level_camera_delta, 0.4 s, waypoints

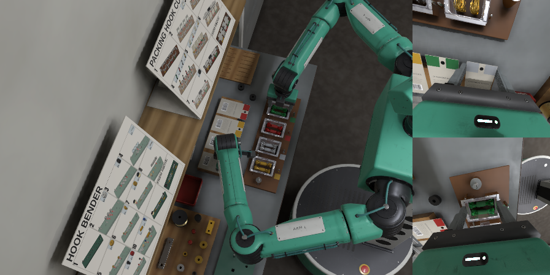R 222 1720 912, 0 100 0, 95 0 -30, 70. L 4 1733 665, 0 100 0, -30 0 -95, 69. Base. Camera 1755, -4 91 41, 100 4 0

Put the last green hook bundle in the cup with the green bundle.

R447474540500510500500 L549455513500500500491 B500500500
